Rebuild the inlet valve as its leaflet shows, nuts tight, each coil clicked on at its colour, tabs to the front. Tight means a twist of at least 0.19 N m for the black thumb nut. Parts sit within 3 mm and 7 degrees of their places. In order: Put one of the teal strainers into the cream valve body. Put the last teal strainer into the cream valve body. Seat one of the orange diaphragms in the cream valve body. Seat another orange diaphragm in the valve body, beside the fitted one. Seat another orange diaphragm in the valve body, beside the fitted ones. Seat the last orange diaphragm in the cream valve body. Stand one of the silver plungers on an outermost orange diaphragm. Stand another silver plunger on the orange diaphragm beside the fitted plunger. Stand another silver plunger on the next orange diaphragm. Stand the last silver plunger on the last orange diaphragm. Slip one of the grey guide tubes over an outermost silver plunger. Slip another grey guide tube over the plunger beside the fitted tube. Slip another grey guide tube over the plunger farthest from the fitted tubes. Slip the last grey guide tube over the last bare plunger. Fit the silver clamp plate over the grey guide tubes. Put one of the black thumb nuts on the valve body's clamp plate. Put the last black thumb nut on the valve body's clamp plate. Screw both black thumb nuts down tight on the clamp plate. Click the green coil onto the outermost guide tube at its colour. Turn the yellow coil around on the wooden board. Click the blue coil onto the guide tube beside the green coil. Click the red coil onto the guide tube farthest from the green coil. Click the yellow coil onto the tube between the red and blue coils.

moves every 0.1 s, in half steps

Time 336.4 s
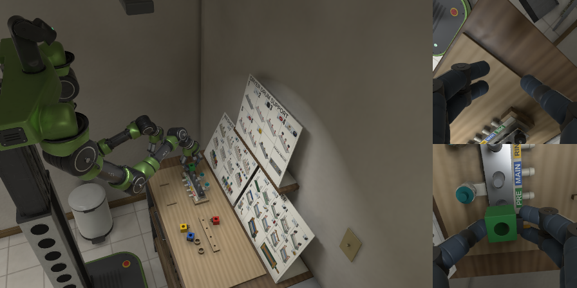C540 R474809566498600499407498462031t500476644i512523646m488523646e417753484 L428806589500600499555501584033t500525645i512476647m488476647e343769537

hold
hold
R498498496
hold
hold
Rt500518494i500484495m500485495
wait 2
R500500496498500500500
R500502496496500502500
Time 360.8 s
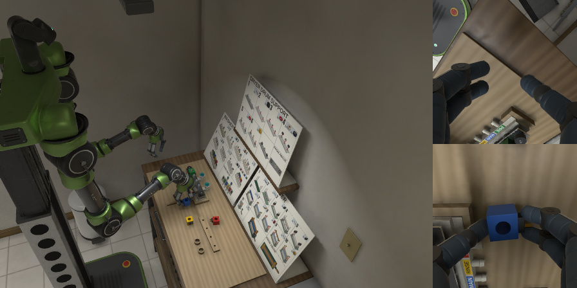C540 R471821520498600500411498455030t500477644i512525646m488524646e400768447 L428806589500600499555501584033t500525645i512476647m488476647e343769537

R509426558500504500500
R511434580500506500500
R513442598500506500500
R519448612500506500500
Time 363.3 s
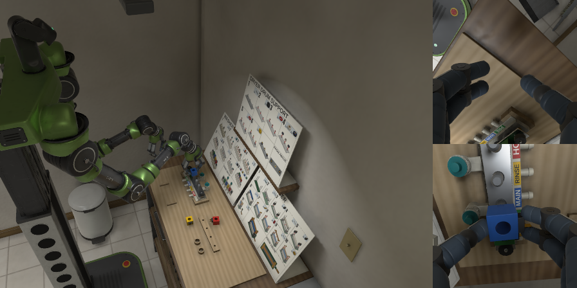C540 R478808557498600499408498462030t500477644i512525646m488524646e417757478 L428806589500600499555501584033t500525645i512476647m488476647e343769537

R502502498496500504500
R502504498496498504500
hold
R500504496
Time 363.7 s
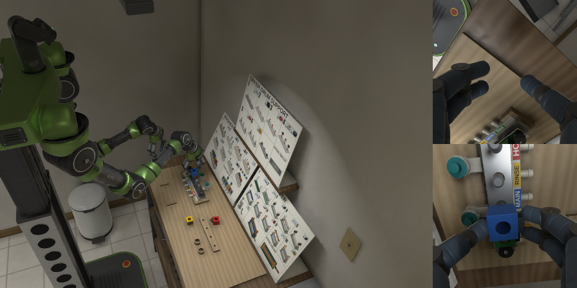C540 R478809557496600497408495461030t500477644i512525646m488524646e418756479 L428807589500600499555501584033t500525645i512476647m488476647e343769537

R500508496500500502500
R500514496
R498526498
R498534498
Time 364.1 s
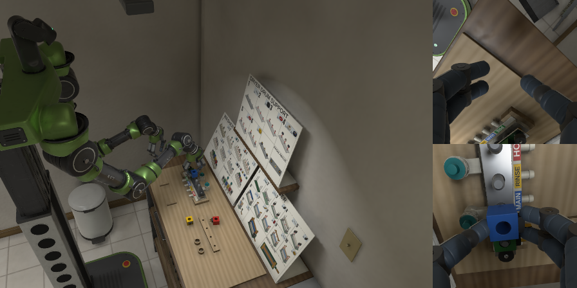C540 R478812557495600497408494461027t500479643i512523646m488522645e418755479 L428806589500600499555501584033t500525645i512476647m488476647e343769537

R498534496t500519493
R498524496t500517494m500485496
R498516496t500516494i500483494m500486496
R500510496t500516494i500484495m500487496
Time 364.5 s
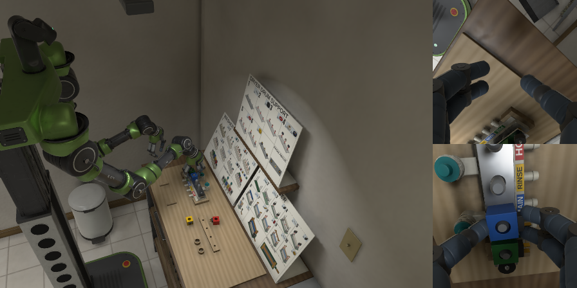C540 R478817557495600497408494461029t500478644i512524646m488523646e418755479 L428807589500600499555501584033t500525645i512476647m488476647e343769537

R500508496i500485495m500487496
R500508496
R498508496i500484495
R498508496i500483495m500485495
Rt500518494m500484495
Ri500482495
R498502496
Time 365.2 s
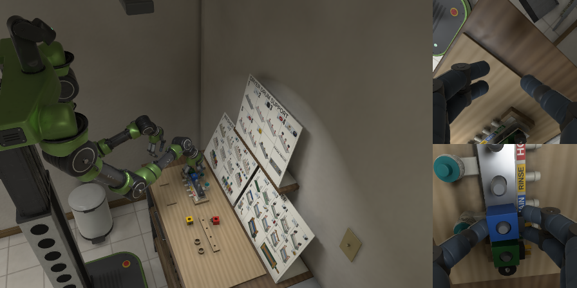C540 R478817557495600497408494461030t500477644i512525646m488524646e419755480 L428806589500600499555501584033t500525645i512476647m488476647e343769537

R498498496
R498494496
R498492496
R498492496
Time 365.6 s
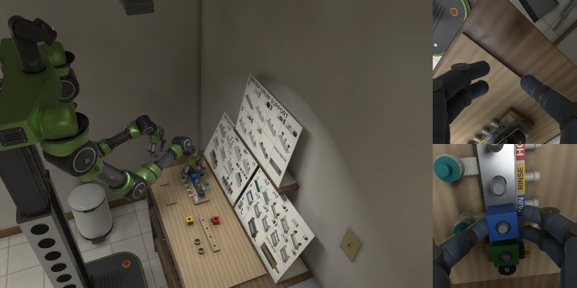C540 R478817557495600496408494461030t500477644i512525646m488524646e418755479 L428807589500600499555501584033t500525645i512476647m488476647e343769537

hold
Rt500518494i500484495m500485496
hold
Rt500517494m500486496
Rt500516495i500485495m500487496
R498498496
R498502496t500512496i500489496m500491497
Rt500504499i500496499m500497499
Rt500499500i500501500m500501500
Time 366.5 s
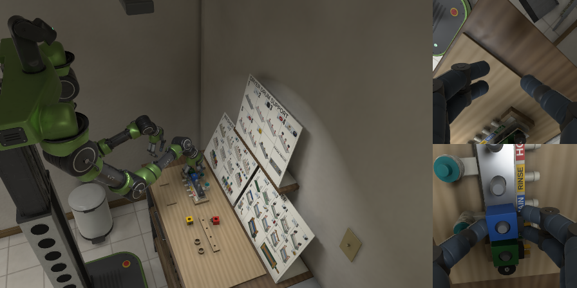C540 R478817557495600497408494461031t500476644i512525646m488524646e418756479 L428806589500600499555501584033t500525645i512476647m488476647e343769537

Rt500498500i500502500m500502500
Rt500497500i500504500m500503500
Rt500496500i500505500m500504500
Rt500489500i500513500m500512500
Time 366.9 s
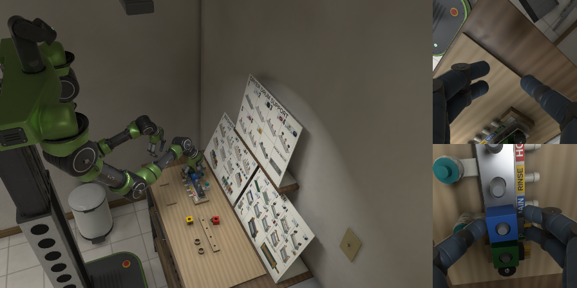C540 R478818557495600497408494461039t500471645i512527646m488527646e418755479 L428807589500600499555501584033t500525645i512476647m488476647e343769537

Rt500491501i500514500m500513500
Rt500493501i500513500m500513500
Ri500504500m500504500
Ri500499500m500499500
R496498496i500497500m500497500
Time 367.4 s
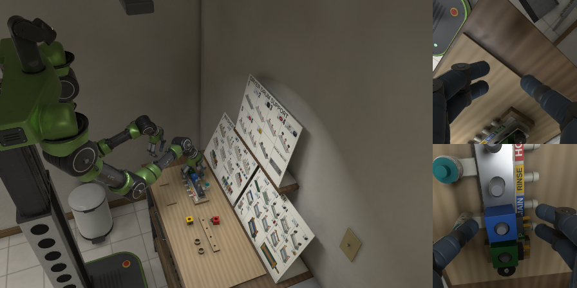C540 R478818557495600496408494461059t500463646i512539646m488539646e418755479 L428806589500600499555501584033t500525645i512476647m488476647e343769537

R494496496
R494488496
R496476496
R498456496
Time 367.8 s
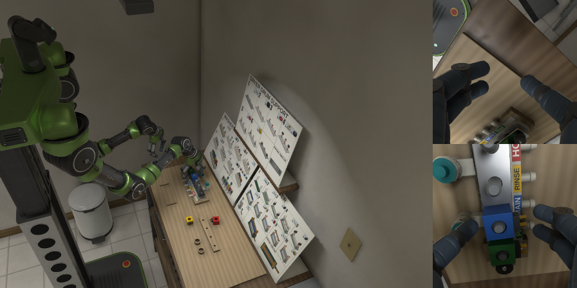C540 R477816557495600497408494461057t500463646i512537646m488537646e418756479 L428806589500600499555501584033t500525645i512476647m488476647e343769537

R500444494
R508450480500502500500
R516468458500506500500t500504500i500496500m500496500
R531490430500510498500t500504499i500497500m500497500
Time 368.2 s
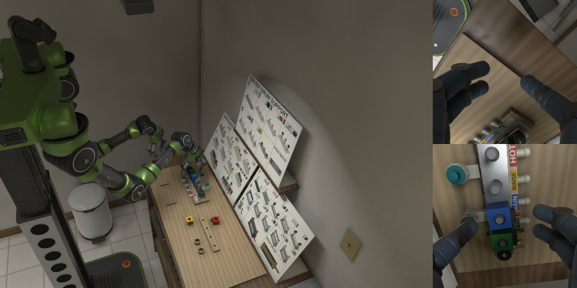C540 R479808554495600497407494463056t500464646i512536646m488536646e418757477 L428807589500600499555501584033t500525645i512476647m488476647e343769537

R541504406502512498500t500513497i500491499m500491499
R547514391502514498500t500503500i500498500m500498500
R551518385502514498500t500509499i500492499m500492499
R553520385500514498500t500495502i500501501m500502501
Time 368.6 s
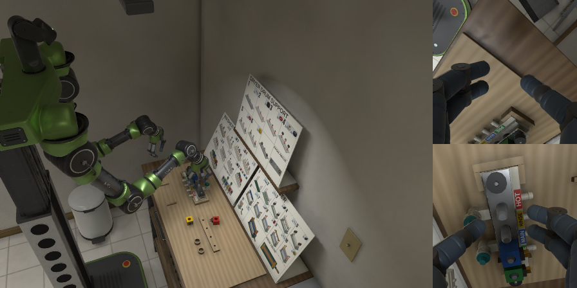C540 R487810537496600498405495470042t500472645i512531646m488530646e417761467 L428806589500600499555501584033t500525645i512476647m488476647e343769537

R553520387500514498500t500495501
R553520389500514498500
R553520389500514498500i500502500
R553520389500514496500
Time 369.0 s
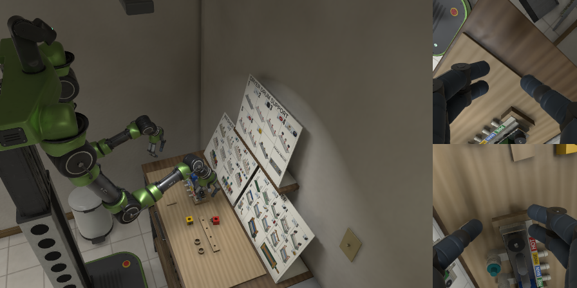C540 R497813517496600499402496478048t500467646i512532647m488532647e416764458 L428806589500600499555501584033t500525645i512476647m488476647e343769537

R549522391500514496500
R543528402500514496500
R537532420500512498500
R525534448
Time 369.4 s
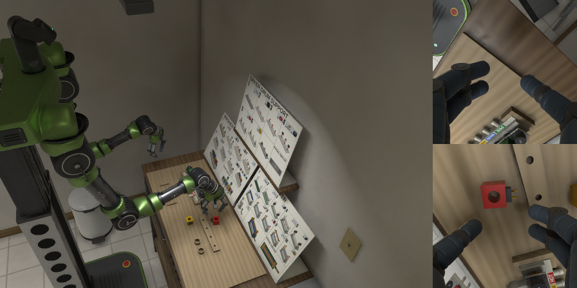C540 R505817501498600500401498486049t500467646i512532647m488533647e415765452 L428806589500600499555501584033t500525645i512476647m488476647e343769537

R512530472
R502518490
hold
hold
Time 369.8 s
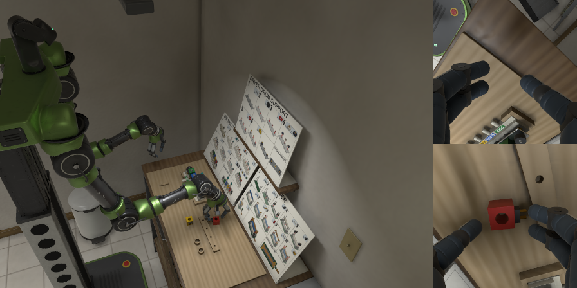C540 R507822496498600500401498488049t500467646i512532647m488533647e416765451 L428806589500600499555501584033t500525645i512476647m488476647e343769537

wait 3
R498500500
hold
hold
R498498500
hold
hold
R498504500
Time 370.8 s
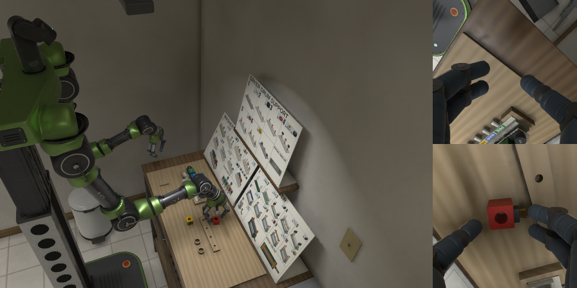C540 R507822496498600500401498488049t500467646i512532647m488533647e415765451 L428806589500600499555501584033t500525645i512476647m488476647e343769537

R498510500
R498520500
R498524500
R500524500
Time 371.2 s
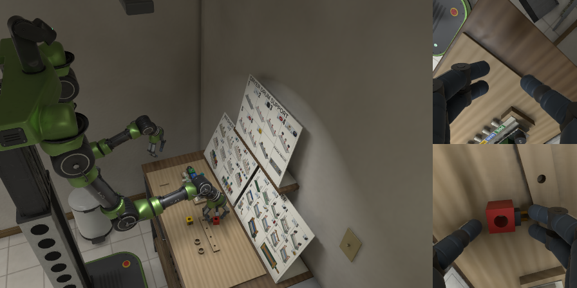C540 R507826497498600500401498488049t500467646i512532647m488533647e416765452 L428806589500600499555501584033t500525645i512476647m488476647e343769537

R500518500t500504500i500496500m500495500
R500510498t500505500i500489500m500489500
Rt500505500i500497500m500494500
Rt500505500i500503500m500494500
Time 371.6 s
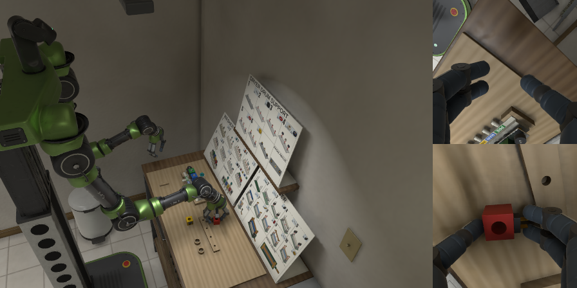C540 R507828497498600500401498488039t500471646i512527647m488526647e416765452 L428806589500600499555501584033t500525645i512476647m488476647e343769537

Rt500505499i500496499m500496499
R498498498500502498500t500514496i500487497m500489497
Rt500518493i500482495m500485495
Ri500486496
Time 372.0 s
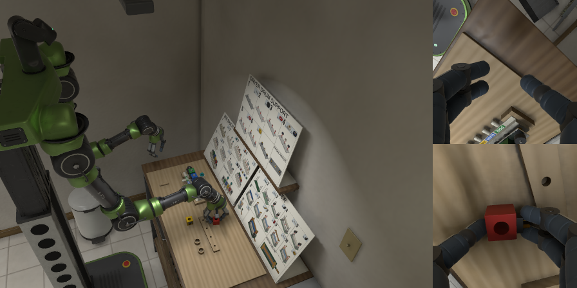C540 R507828496499600500401499488032t500475645i512524646m488523646e416765452 L428806589500600499555501584033t500525645i512476647m488476647e343769537

R500496500t500517495i500487497m500484495
R498488500t500516495
R498474500
R492452506502498500500
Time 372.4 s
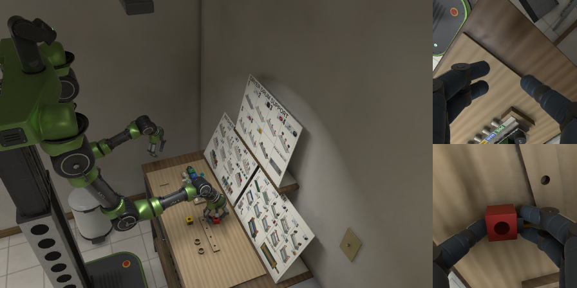C540 R507826497499600500401499489031t500476644i512524646m488523646e415765452 L428806589500600499555501584033t500525645i512476647m488476647e343769537

R486432514500496500500
R480424530500494500500t500518494i500485496m500483495
R475424546500490502500t500519493i500484495m500482494
R467434564500488502500i500485495
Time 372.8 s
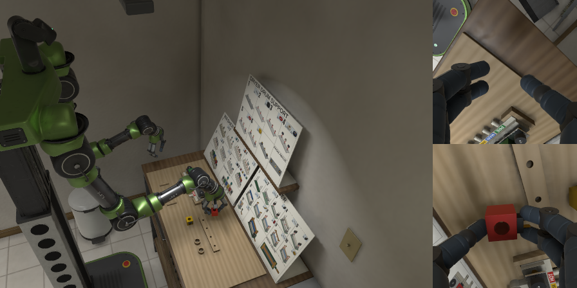C540 R504814501499600500401499485031t500476644i512524646m488523646e415765452 L428806589500600499555501584033t500525645i512476647m488476647e343769537

R459442580500486502500t500518494m500483494
R449454593500484500500
R447460605500480500500
R445468609500480500500
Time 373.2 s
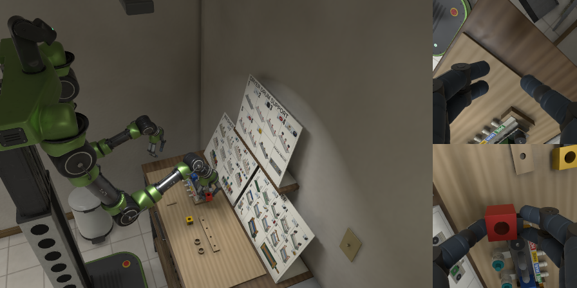C540 R496806517499600500403499476031t500476644i512524646m488523646e415764458 L428806589500600499555501584033t500525645i512476647m488476647e343769537

R447472611500480500500
R451480601500482502500
R457490588500484502500
R469510560
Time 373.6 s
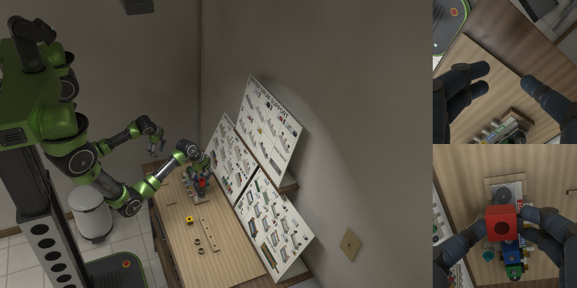C540 R488802535498600499406498465031t500476644i512524646m488523646e416762466 L428806589500600499555501584033t500525645i512476647m488476647e343769537

R480526532502494500500
R490536510
R496532500
R500520498
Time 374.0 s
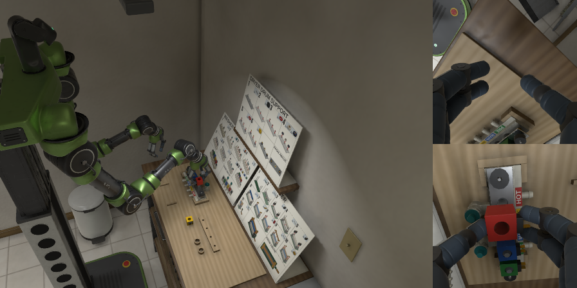C540 R485807540498600499407498462031t500476644i512524646m488523646e416761467 L428806589500600499555501584033t500525645i512476647m488476647e343769537

hold
R500502498
hold
hold
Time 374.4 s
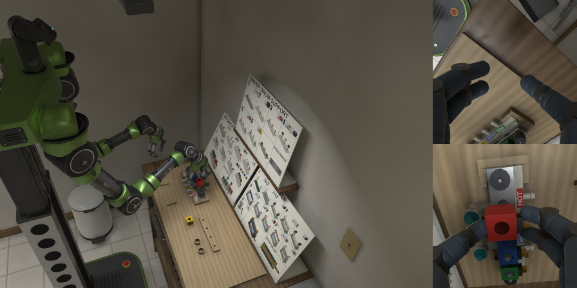C540 R485809540498600499407498462031t500476644i512524646m488523646e416762467 L428806589500600499555501584033t500525645i512476647m488476647e343769537

hold
hold
hold
R498498496
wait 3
R498500498498498502500
R498500500496496504500
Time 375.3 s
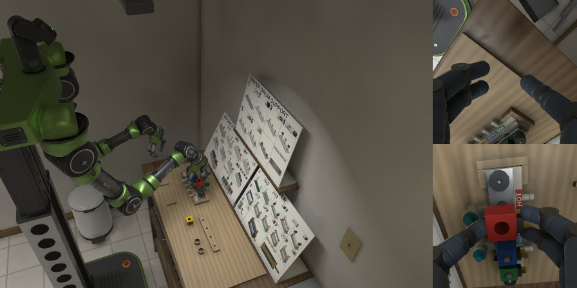C540 R485809539498600499408497462031t500476644i512524646m488523646e416762467 L428806589500600499555501584033t500525645i512476647m488476647e343769537

R498502500496496504500
R498502500t500517495
R498508498498498500500
R498514498
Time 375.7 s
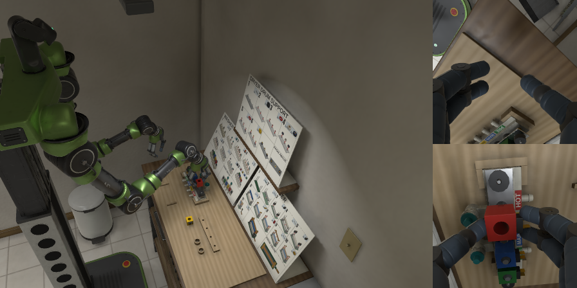C540 R485810540496600497408495460031t500475645i512523646m488522646e416761468 L428806589500600499555501584033t500525645i512476647m488476647e343769537

R498526498
R498534498
R496532496i500487496
R498524496t500514496i500488497m500488497
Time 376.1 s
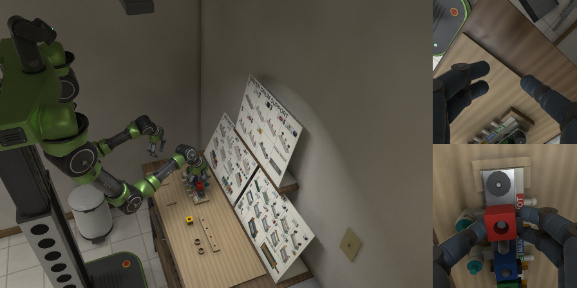C540 R485815540496600496409495460028t500476645i512523646m488520646e416761468 L428806589500600499555501584033t500525645i512476647m488476647e343769537

R498516496t500514496i500489497m500489497
R500512498t500513496
R500508498t500513496i500489497m500489496
R500506498t500512496i500490497
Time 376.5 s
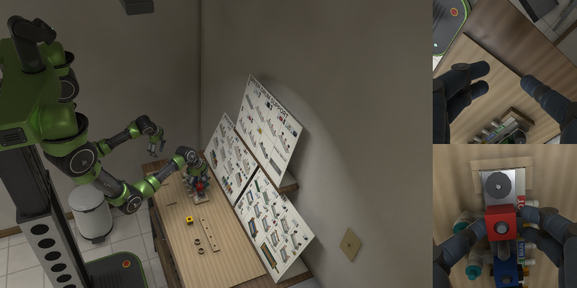C540 R485817540497600497409496460031t500475645i512524646m488522646e416761468 L428806589500600499555501584033t500525645i512476647m488476647e343769537

R498506496
R498506496
R498506496t500514496i500488497m500486496
Rt500515495i500487496
R500502496t500516495i500486496m500485495
R500496496
R500494496
R500492498
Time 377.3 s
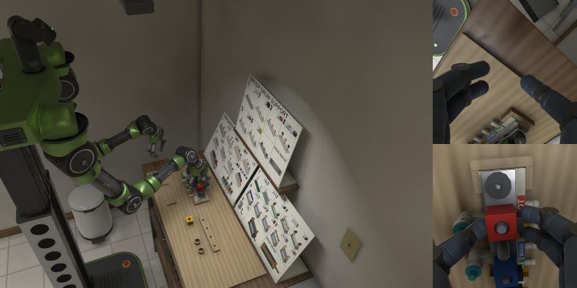C540 R485818540497600497409496460030t500476645i512524646m488522646e416761467 L428807589500600499555501584033t500525645i512476647m488476647e343769537

hold
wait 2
R498496498
R498498498t500512497i500490497m500489497
R498500498t500504499i500496499m500496499
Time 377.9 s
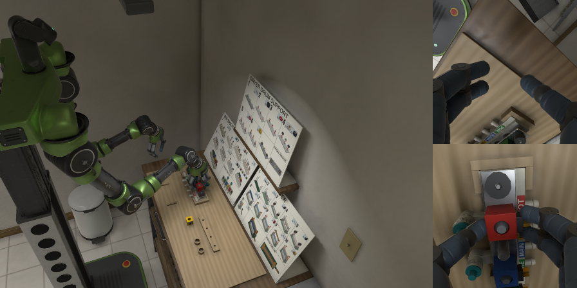C540 R485818540497600497409496460031t500475645i512524646m488522646e416761467 L428806589500600499555501584033t500525645i512476647m488476647e343769537

Rt500499500i500501500m500501500
Rt500498500i500502500m500502500
Rt500497500i500504500m500503500
Rt500496500i500505500m500504500
Rt500490500i500513500m500513500
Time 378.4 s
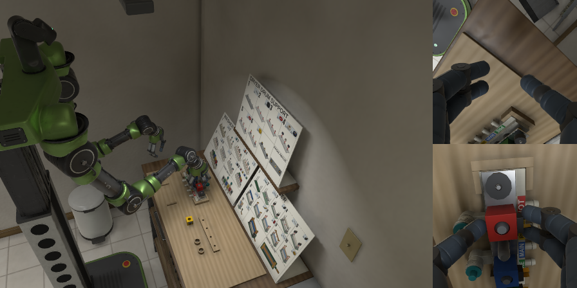C540 R485818540497600497409496460037t500472645i512526646m488526647e416761467 L428806589500600499555501584033t500525645i512476647m488476647e343769537

Ri500514500m500514500
Ri500514500m500514500
Ri500505500m500504500
Ri500499500m500499500
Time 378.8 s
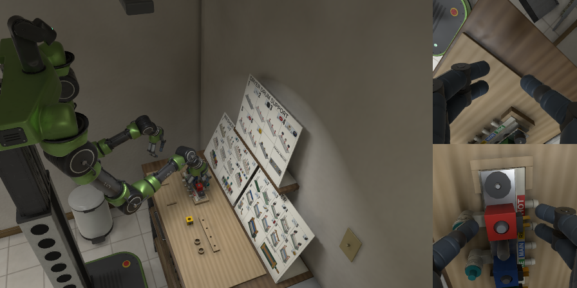C540 R485818540497600497409496460060t500463645i512540646m488540647e416761468 L428806589500600499555501584033t500525645i512476647m488476647e343769537

R494498496i500497500m500497500
R492498494i500497500
hold
Rm500499500
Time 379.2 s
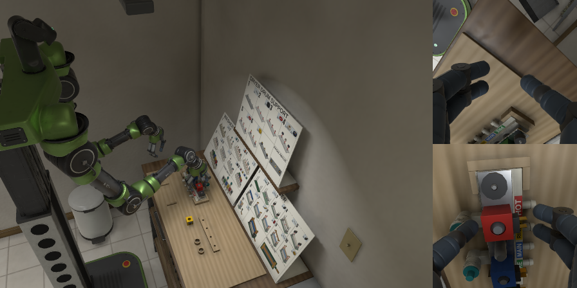C540 R484818539497600496408495460057t500463645i512537646m488537647e415762467 L428806589500600499555501584033t500525645i512476647m488476647e343769537

hold
R498496498
R498486498
R498472498
